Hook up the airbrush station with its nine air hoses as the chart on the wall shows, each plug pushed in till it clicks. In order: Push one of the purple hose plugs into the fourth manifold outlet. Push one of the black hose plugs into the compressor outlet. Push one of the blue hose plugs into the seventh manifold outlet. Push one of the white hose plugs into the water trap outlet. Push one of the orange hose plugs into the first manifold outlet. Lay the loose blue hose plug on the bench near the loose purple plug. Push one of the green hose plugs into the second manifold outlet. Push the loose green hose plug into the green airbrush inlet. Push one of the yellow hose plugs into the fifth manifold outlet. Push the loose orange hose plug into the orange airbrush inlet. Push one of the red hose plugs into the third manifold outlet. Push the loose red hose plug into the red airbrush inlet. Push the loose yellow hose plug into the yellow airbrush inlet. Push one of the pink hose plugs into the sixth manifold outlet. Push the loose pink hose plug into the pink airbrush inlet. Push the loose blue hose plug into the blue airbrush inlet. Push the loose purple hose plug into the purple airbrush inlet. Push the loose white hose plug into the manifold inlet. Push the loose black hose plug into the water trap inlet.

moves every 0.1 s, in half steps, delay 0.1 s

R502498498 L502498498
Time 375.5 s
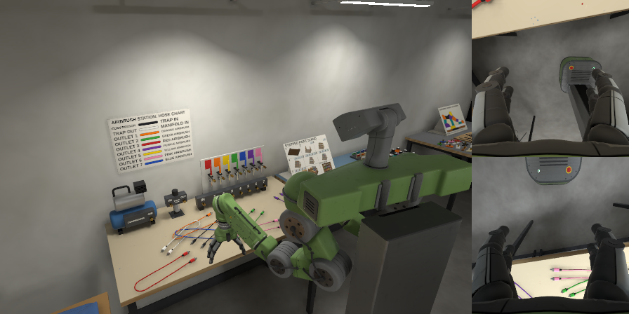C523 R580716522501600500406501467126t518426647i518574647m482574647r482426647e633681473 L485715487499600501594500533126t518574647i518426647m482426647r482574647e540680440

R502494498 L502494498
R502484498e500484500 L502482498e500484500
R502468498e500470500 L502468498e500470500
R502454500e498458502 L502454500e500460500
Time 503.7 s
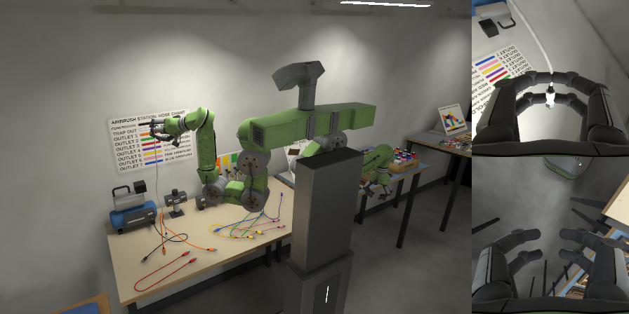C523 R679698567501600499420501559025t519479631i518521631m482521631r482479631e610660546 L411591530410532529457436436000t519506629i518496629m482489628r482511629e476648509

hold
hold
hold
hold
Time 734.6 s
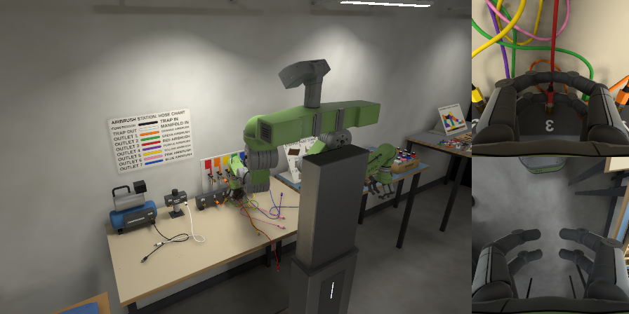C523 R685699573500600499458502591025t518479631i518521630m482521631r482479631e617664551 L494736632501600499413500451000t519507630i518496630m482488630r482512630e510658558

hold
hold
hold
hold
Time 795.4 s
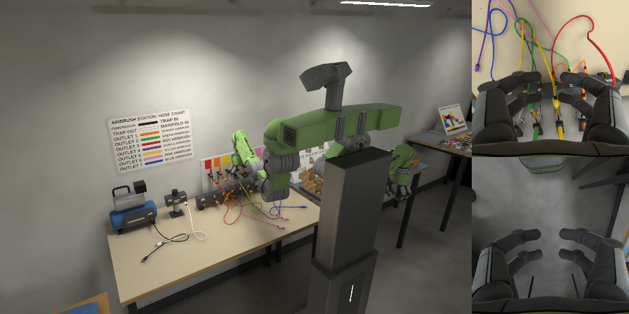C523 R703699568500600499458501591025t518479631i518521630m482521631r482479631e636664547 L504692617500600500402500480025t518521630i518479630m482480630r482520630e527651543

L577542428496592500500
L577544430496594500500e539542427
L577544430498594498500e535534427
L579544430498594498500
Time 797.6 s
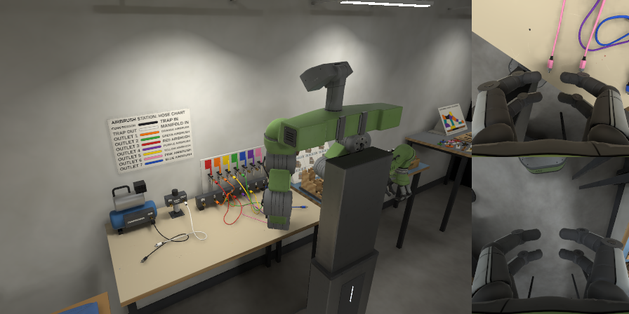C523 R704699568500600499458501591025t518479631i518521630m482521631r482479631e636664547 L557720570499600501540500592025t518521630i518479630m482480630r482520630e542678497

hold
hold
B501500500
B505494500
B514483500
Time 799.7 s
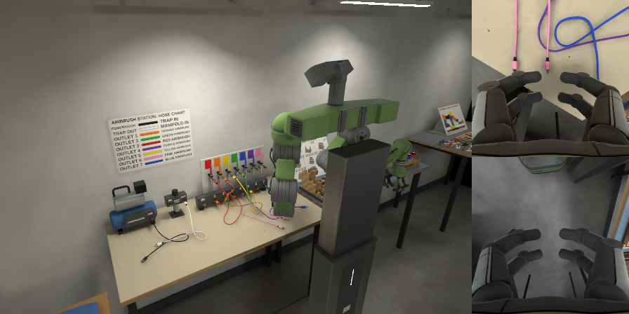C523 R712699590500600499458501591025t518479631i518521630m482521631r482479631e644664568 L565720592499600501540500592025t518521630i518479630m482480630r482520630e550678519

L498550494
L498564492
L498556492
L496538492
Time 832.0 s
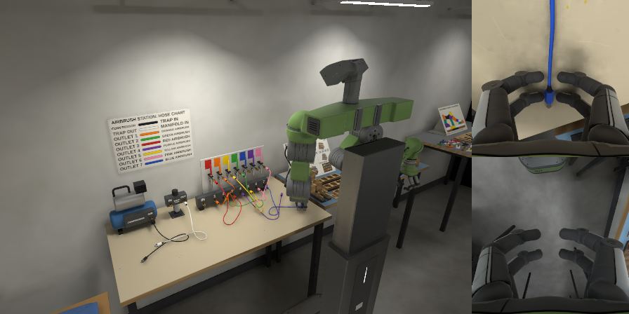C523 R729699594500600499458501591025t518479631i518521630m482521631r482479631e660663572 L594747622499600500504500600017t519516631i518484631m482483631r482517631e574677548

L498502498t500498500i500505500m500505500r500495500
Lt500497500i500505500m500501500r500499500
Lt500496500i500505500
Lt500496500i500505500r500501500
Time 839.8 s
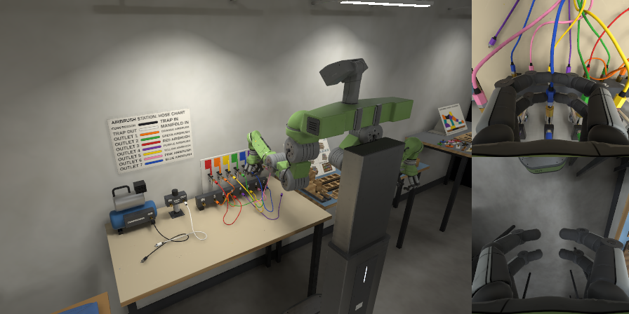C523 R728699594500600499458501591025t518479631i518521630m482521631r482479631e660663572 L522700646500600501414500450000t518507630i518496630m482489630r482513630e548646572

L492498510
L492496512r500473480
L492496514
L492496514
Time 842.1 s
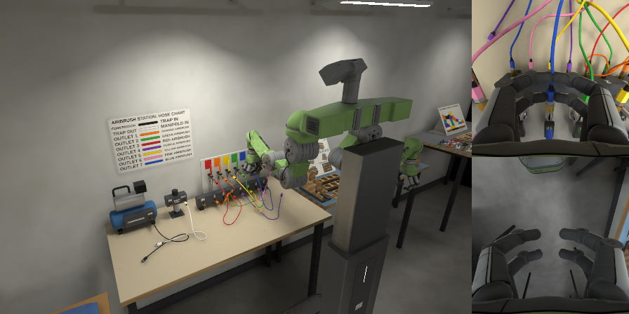C523 R728699594501600499458502591025t518479631i518521630m482521631r482479631e660663572 L521700648500600501414500450000t519508630i518496630m482489631r482513631e548645574

Lt500514502i500482501m500489500r500508500
Lt500511501i500485502m500489502r500509501
Lt500503500i500494501m500496501r500504501
Li500499500r500501500
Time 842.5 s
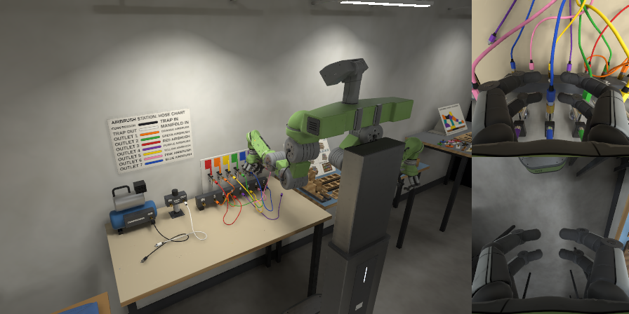C523 R729699593500600499458501591025t518479631i518521630m482521631r482479631e660663572 L522700647499600501414500450028t518522631i518478630m482479630r482521630e548646573

L498500500t500498500i500502500r500499500
Lm500501500
L500498498
L500498498
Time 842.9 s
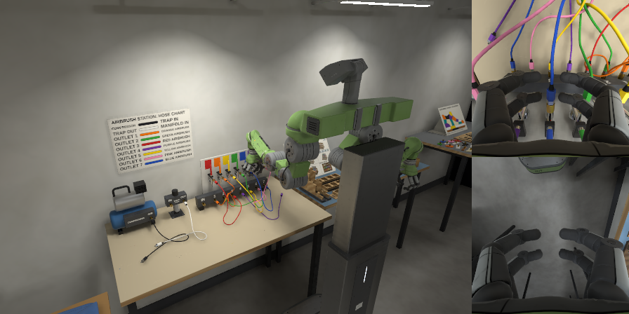C523 R728699594500600498458502591025t518479631i518521630m482521631r482479631e660663572 L521700648500600501414500450025t518521631i518479630m482479631r482521631e548646574

L500496498
L500494496
L502486492
L506472484
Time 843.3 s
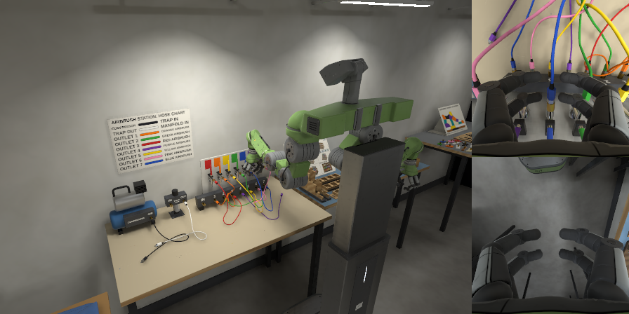C523 R729699594500600499458501591025t518479631i518521630m482521631r482479631e660663572 L521699647499600501414500450025t518520631i518480630m482479631r482521631e548645574

L516462478500504500500
L536460477498512500500
L562468485498522500500
L588482506498536500500
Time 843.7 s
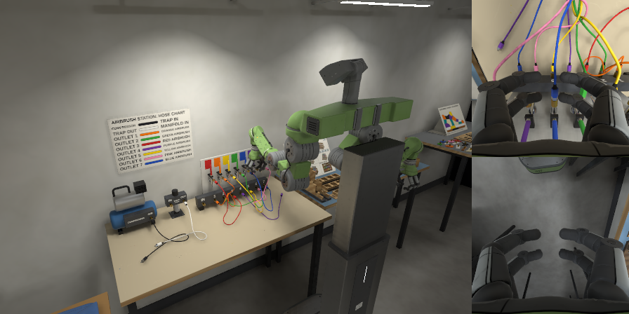C523 R728699594501600499458502591025t518479631i518521630m482521631r482479631e660663572 L527692644499600501411500455025t518520631i518480630m482479631r482521631e550643570

L610496522498548498500
L617504532498554498500
L617510534498556498500
L611512532498552498500
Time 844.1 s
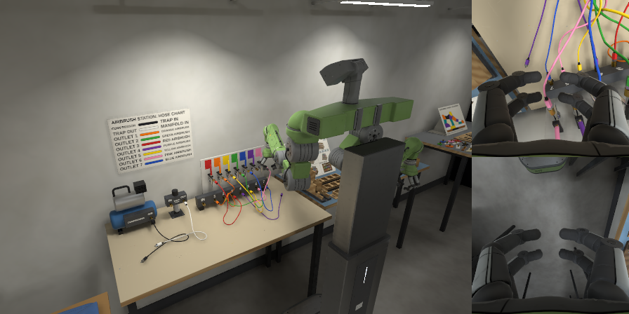C523 R729699594501600499458502591025t518479631i518521630m482521631r482479631e660663572 L550691649499600500401499490025t518520631i518480630m482479631r482521631e559643572

L594520526498544498500
L562536515500530500500
L534554507502518500500
L512570502
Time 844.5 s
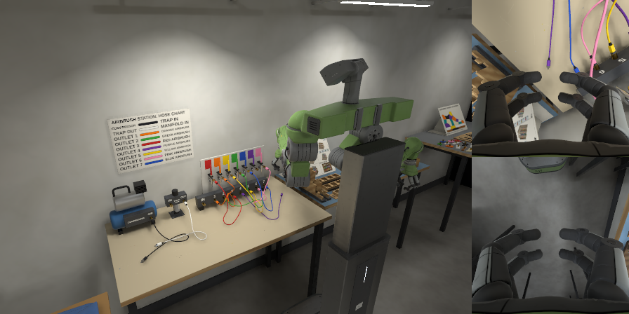C523 R729699594500600499458501591025t518479631i518521630m482521631r482479631e660663572 L569700654499600498402499519025t518520631i518480630m482479631r482521631e567646578

L502576500
L498578498
L498578496
L498578496
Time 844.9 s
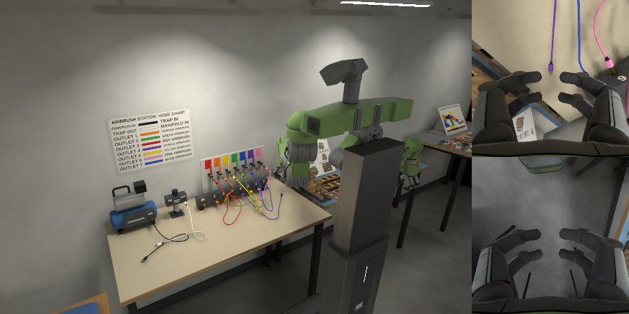C523 R728699594500600499458501591025t518479631i518521630m482521631r482479631e660663572 L569715655499600498402500520025t518520631i518480630m482479631r482521631e568651578

L496576496
L496572496
L496564496
L496546498
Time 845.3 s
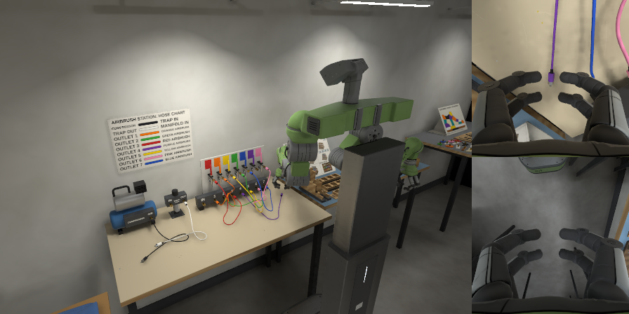C523 R729699594500600499458501591025t518479631i518521630m482521631r482479631e660663572 L569731655499600498402500520025t518520631i518480630m482479631r482521631e568657578

L496528498
hold
L498502496
hold
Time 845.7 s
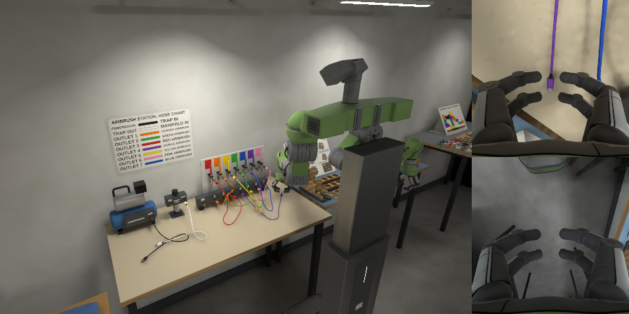C523 R728699594500600499458501591025t518479631i518521630m482521631r482479631e660663572 L569736655499600499402500520025t518520631i518480630m482479631r482521631e568659579

hold
hold
L498508498500502500500
L498518498500504500500
L498530498500506498500
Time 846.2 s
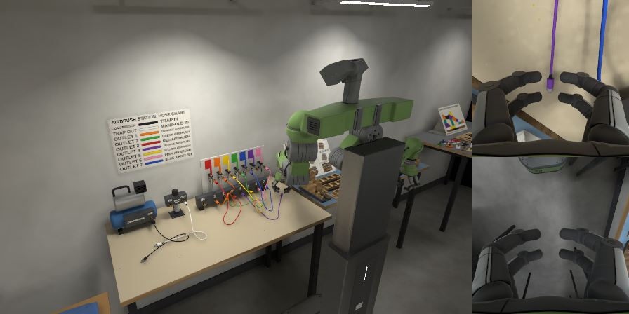C523 R729699594500600499458501591025t518479631i518521630m482521631r482479631e660663572 L569738655499600498402500521025t518520631i518480630m482479631r482521631e567660579

L498536498500506498500
L498536498
L498530498t500498500i500503500m500503500r500497500
L498520496t500496500i500505500m500505500r500495500
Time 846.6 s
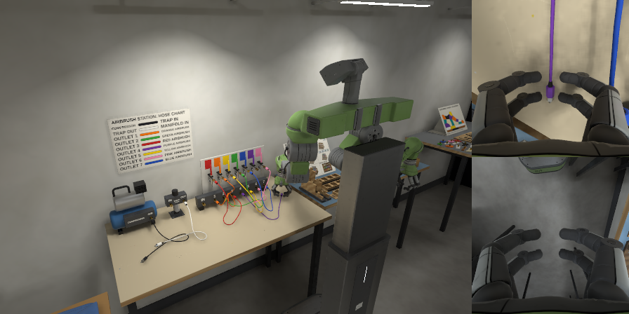C523 R728699594500600499458501591025t518479631i518521630m482521631r482479631e660663572 L568745655500600498403501524025t518520631i518480630m482479631r482521631e567661581

L500510498t500496500m500505500r500495500
Lt500496500i500505500m500505500r500495500
Lt500497500i500505500m500505500r500495500
Lt500497500i500505500m500505500r500495500
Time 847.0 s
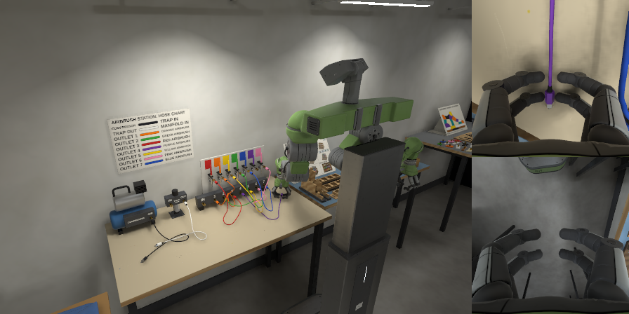C523 R729699594500600499458501591025t518479631i518521630m482521631r482479631e660663572 L568747655500600498403501524016t518516631i518484630m482484631r482516630e567661582

Lt500497500i500505500m500501500r500501500
Lt500496500i500505500m500499500r500501500
Lt500496500i500505500
Lt500496500i500505500
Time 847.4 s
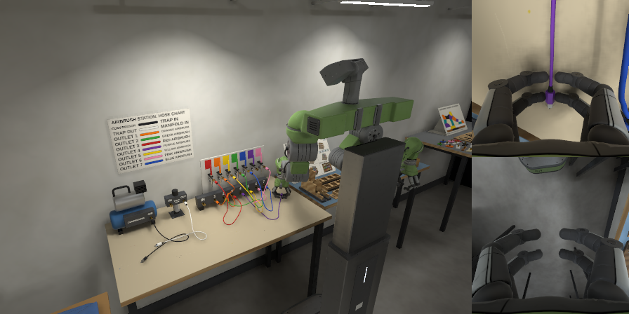C523 R729699594500600499458501591025t518479631i518521630m482521631r482479631e660663572 L568747655500600499403501524006t518512631i518490631m482486631r482515631e567661581

Lt500496500i500505500
Lt500496500i500505500
Lt500496500i500506500
L500500496t500498498i500506497m500505498r500495498
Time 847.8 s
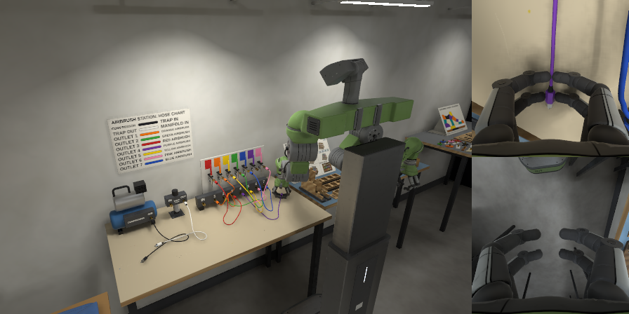C523 R729699594500600499458501591025t518479631i518521630m482521631r482479631e660663572 L568747655500600498403501524000t518509631i518493632m482485631r482515631e567661582

L500498496t500490493i500516489m500516491r500484491
L498494496t500484486i500524479m500525483r500476483
L498486496t500484487i500524480m500523485r500478485
L500480496t500484489i500523482m500522486
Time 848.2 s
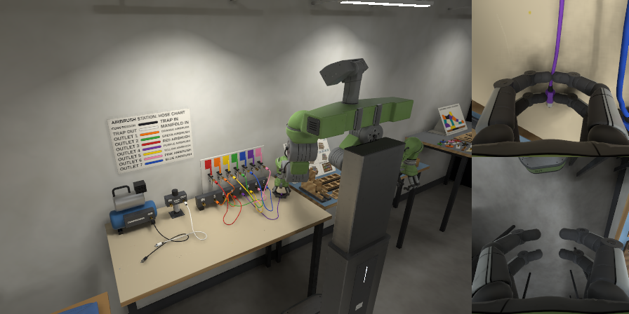C523 R729699594500600499458502591025t518479631i518521630m482521631r482479631e660663572 L568747655500600498403501524000t518509630i518495630m482488629r482512629e567661581

L500472498t500484489i500523482m500522485r500478485
L500472496t500484488i500524481m500523484
L500476498t500483488r500476484e502502496
L500486498t500483487i500525480m500524483
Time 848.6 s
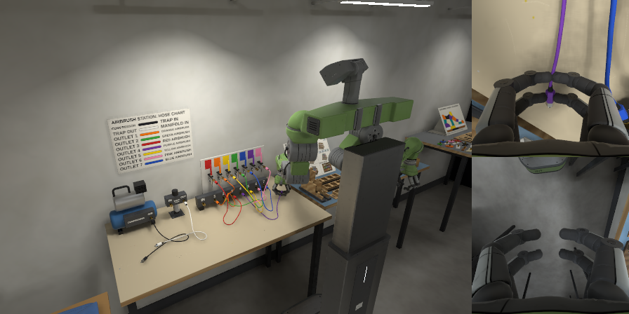C523 R729699594500600499458501591025t518479631i518521630m482521631r482479631e660663572 L568741654500600499403500524000t518508630i518495630m482488629r482512629e567661579

Li500526479m500525482r500475483
hold
Lt500482487
Lr500475482
hold
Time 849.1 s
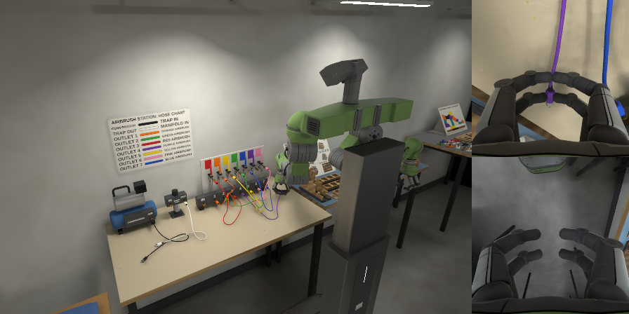C523 R728699594500600499458502591025t518479631i518521630m482521631r482479631e660663572 L568740655500600498403501524000t518508630i518495630m482488629r482512629e567661579

hold
hold
hold
hold
Lt500482486
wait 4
L500484498500496500500e502482500
L500468498500492500500
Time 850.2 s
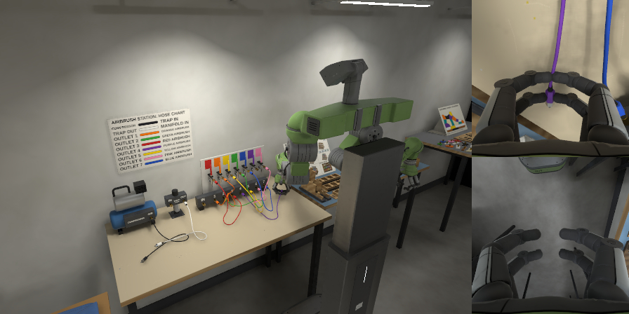C523 R728699594500600499458501591025t518479631i518521630m482521631r482479631e660663572 L568740655500600498403501523000t519508630i518495630m482488629r482512629e567661579

L500444496500484500500
L500424494500478500500
L498408498500474500500
L498406498500472500500
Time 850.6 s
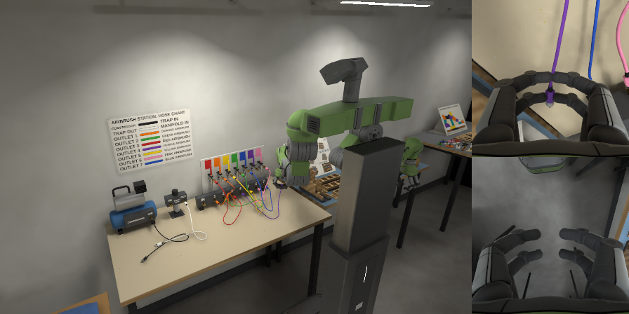C523 R729699594500600499458501591025t518479631i518521630m482521631r482479631e660663572 L569727654500600499401500511000t519508631i518495630m482488629r482512629e567657577

L496402496498472500500
L496398494498472500500
L492394494498472500500
L486396490498472500500
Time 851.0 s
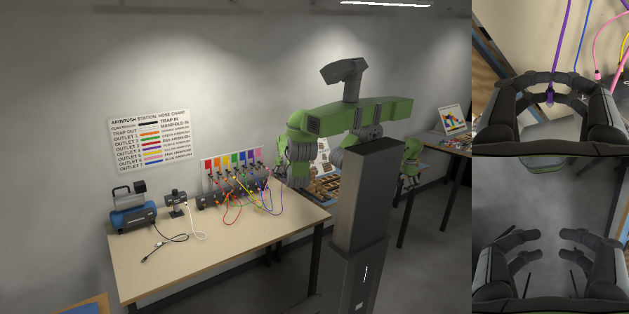C523 R729699594500600498458502591025t518479631i518521630m482521631r482479631e660663572 L568703654500600499401500487000t519508631i518495630m482488629r482512629e567646576

L470414481498472500500
L453436471498472500500
L431462459498472500500e473490473
L415486452498472500500
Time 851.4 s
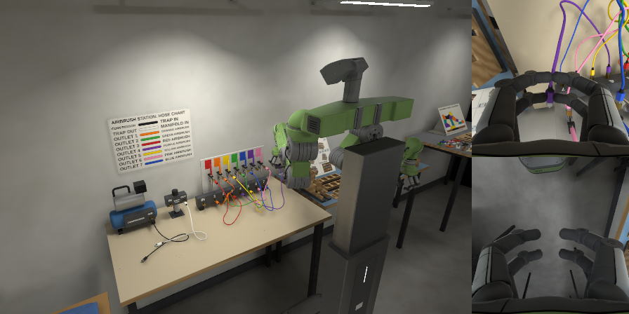C523 R729699594500600499458501591025t518479631i518521630m482521631r482479631e660663572 L560689650500600499405500469000t519508631i518495630m482488629r482512629e565639574

L415508458498474500500
L425522471498478500500
L442536491500486500500
L460544511500492500500
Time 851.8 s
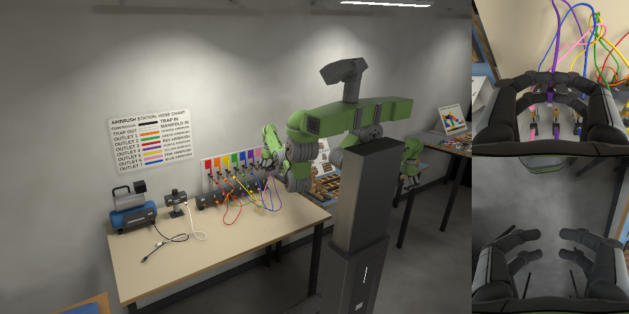C523 R728699594500600499458501591025t518479631i518521630m482521631r482479631e660663572 L543692643501600499412500453000t519508631i518495630m482488629r482512629e558641568

L473538525
L481528530
L486518522
L490508512
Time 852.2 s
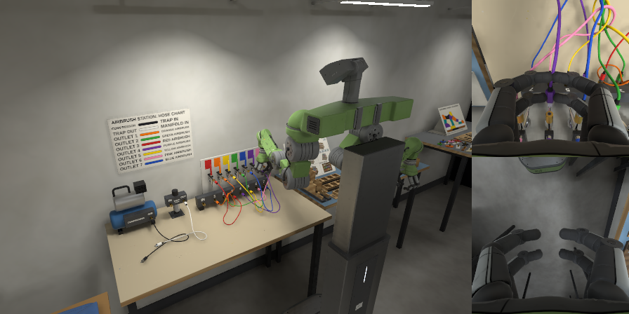C523 R728699594500600499458502591025t518479631i518521630m482521631r482479631e660663572 L537700649501600498413500451000t519508631i518495630m482488629r482512629e554644574

L496500504
hold
hold
hold
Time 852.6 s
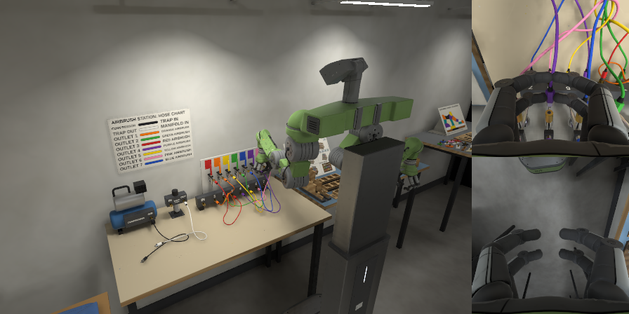C523 R728699594500600499458501591025t518479631i518521630m482521631r482479631e660663572 L537700650501600499413500451000t519508631i518495630m482488629r482512629e554644575

hold
hold
hold
hold
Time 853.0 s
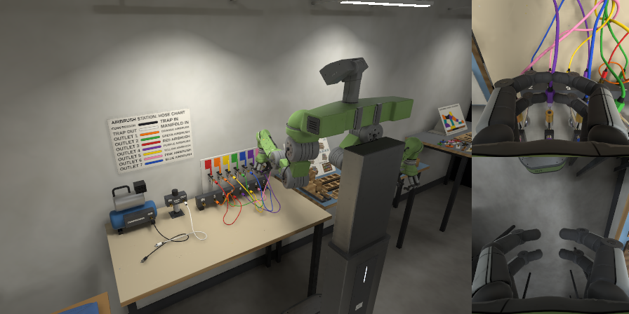C523 R728699594500600499458502591025t518479631i518521630m482521631r482479631e660663572 L537701650501600499413500451000t519508631i518495630m482488629r482512629e554644575

hold
hold
hold
hold
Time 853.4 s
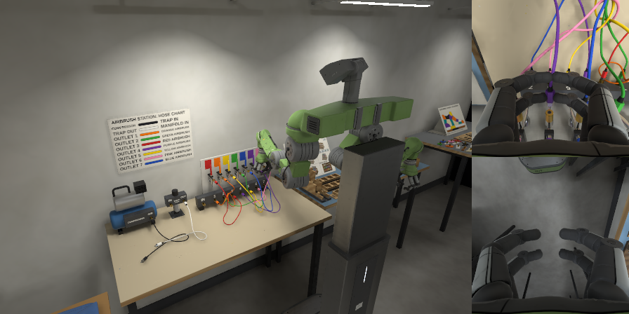C523 R729699594500600499458501591025t518479631i518521630m482521631r482479631e660663572 L537700650501600499413500451000t519508631i518495630m482488629r482512629e554644575

hold
L494500508
L488500518
L488498518
